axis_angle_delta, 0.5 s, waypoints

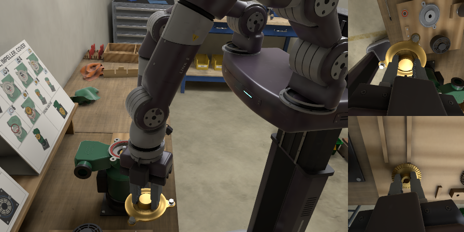R 398 -160 22, 0 0 -100, 0 -100 0, 21. L 458 267 258, -1 0 -100, 86 -52 -1, 33. Base. Camera 531 716 732, -23 -83 -50, -97 23 6

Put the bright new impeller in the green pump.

right position: 1.4 2.6 18.8; rotation: 0.00 -0.02 1.00 28.3; gripper: 0.0
left position: 0.0 0.0 0.1; gripper: 2.3
base: 0.0 0.0 0.0
